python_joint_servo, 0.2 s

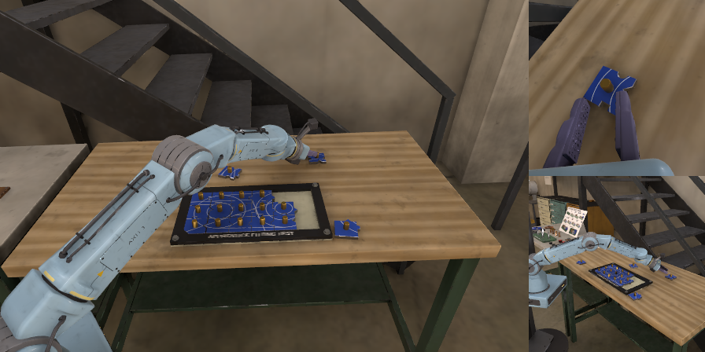R joints -9 62 8 52 -77 20 -110, 900 131 46, 86 -4 -50, -7 -100 -3, 30. Torso joints 450. Base. Camera 178 -485 594, 54 63 -56, 75 -66 -3
arm.servo_j([-0.152, 1.084, 0.133, 0.908, -1.349, 0.350, -1.920])
arm.gripper.move(0.030)
torso.move(0.450)
base.move(0.000, 0.000, 0.000)

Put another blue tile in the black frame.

arm.servo_j([-0.141, 1.116, 0.170, 0.853, -1.324, 0.375, -1.989])
